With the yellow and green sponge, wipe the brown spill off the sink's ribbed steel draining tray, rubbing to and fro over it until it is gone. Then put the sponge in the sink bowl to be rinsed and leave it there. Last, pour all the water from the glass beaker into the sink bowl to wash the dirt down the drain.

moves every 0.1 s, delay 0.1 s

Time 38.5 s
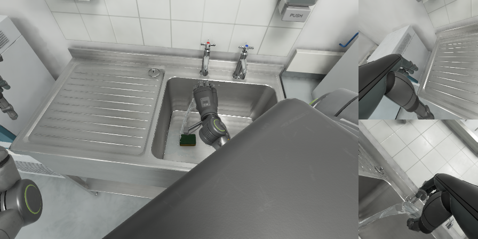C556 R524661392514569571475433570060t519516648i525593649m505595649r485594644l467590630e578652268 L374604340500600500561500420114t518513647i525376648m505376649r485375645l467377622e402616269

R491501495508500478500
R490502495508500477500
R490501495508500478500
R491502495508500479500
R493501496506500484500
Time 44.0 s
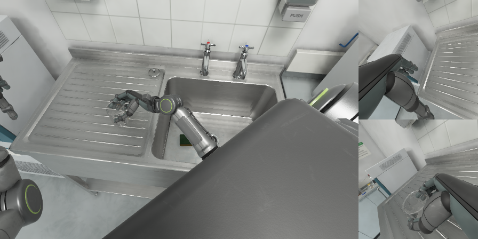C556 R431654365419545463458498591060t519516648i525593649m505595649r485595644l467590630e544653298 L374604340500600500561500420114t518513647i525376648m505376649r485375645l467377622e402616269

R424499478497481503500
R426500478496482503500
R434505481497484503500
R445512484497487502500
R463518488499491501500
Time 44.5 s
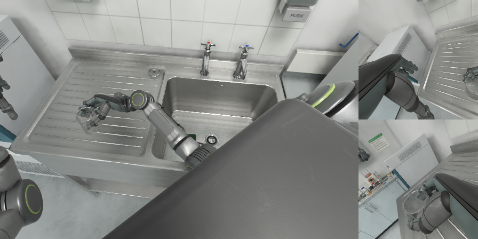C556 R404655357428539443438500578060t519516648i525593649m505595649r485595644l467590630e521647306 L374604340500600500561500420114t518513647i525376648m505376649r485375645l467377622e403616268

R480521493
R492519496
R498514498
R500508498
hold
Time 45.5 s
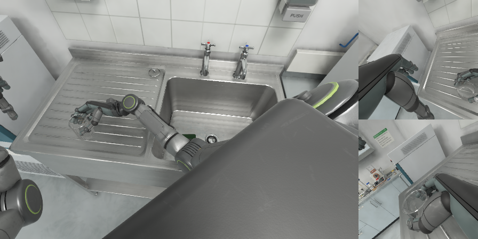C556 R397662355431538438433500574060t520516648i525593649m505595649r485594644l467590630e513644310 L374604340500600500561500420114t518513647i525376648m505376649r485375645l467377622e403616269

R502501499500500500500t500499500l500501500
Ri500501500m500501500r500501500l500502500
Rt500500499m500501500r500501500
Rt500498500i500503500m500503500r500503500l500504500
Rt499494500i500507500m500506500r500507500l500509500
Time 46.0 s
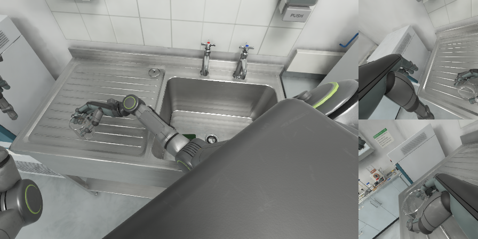C556 R397663355431537438433500574065t520513648i525595649m505597649r485596644l467591630e513644309 L374604340500600500561500420114t518513647i525376648m505376649r485375645l467377622e403616268

Rt499492500i500510500m500509500r500510500l500514500
Rt499491500i500511500m500510500r500511501l501512499
Rt499492500i500510500m500510500r500509501l501509498
Rm500505500l500506498
hold
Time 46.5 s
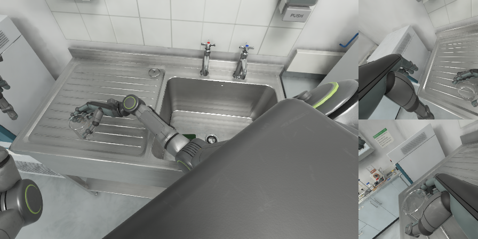C556 R397663355431537438433500574091t518501648i525610649m505611649r485611645l468609629e513644309 L374604340500600500561500420114t518513647i525376648m505376649r485375645l467377622e403616268

hold
R501498500l500502499
R507496505
R514493512l500501500
R526489521l500499501
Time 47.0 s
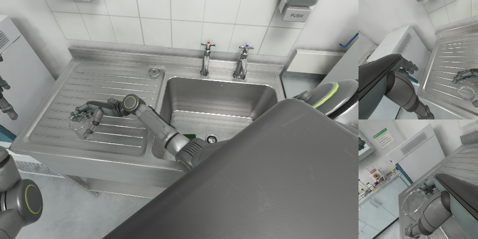C556 R398662355431537438433500574094t518500648i525611649m505612649r485612645l467613627e514644310 L374604340500600500561500420114t518513647i525376648m505376649r485375645l467377622e403616269

R536483528l500500501
R543474526
R545466519
R538464508
R528467500
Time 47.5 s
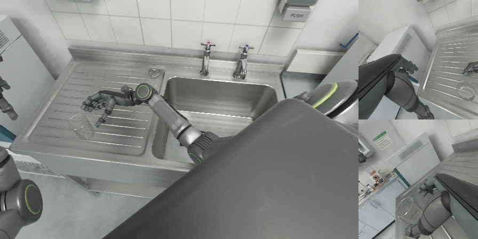C556 R410656364431538438433500575094t518500648i525611649m505612649r485612645l467612628e524644316 L374604340500600500561500420114t518513647i525376648m505376649r485375645l467377622e403616268

R516478496
hold
hold
hold
hold
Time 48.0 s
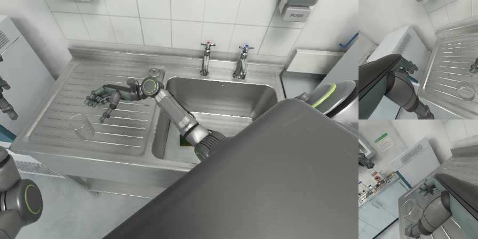C556 R417648364431538438433500574094t518500648i525611649m505612649r485612645l467612628e530645317 L374604340500600500561500420114t518513647i525376648m505376649r485375645l467377622e403616268

hold
hold
hold
hold
hold
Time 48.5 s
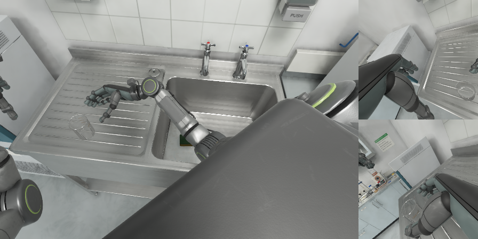C556 R417648364431537438433500574094t518500648i525611649m505612649r485612645l467612628e530645317 L374604340500600500561500420114t518513647i525376648m505376649r485375645l467377622e403616268

hold
hold
hold
hold
hold
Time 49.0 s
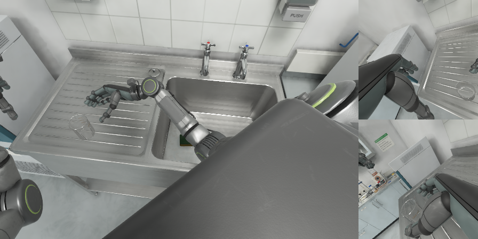C556 R417648364431537438433500574094t518500648i525611649m505612649r485612645l467612628e530645317 L374604340500600500561500420114t518513647i525376648m505376649r485375645l467377622e403616268

hold
hold
hold
hold
hold
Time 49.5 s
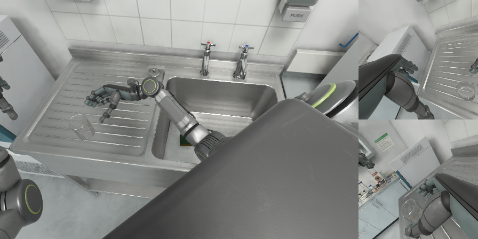C556 R417648364431537438433500574094t518500648i525611649m505612649r485612645l467612628e530645317 L374604340500600500561500420114t518513647i525376648m505376649r485375645l467377622e403616268

done
